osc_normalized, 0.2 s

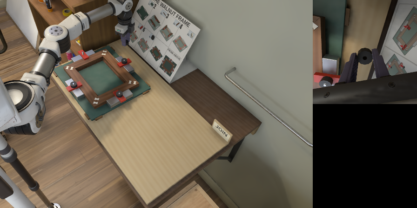R 834 354 86, 1 1 -100, 89 46 1, 29. Base. Camera 260 -658 1028, 39 49 -78, 82 -58 5

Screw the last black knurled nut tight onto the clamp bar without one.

[-0.255, 0.068, 0.094, -0.007, 0.004, 0.477, 0.65, 0.000, 0.000, 0.000]
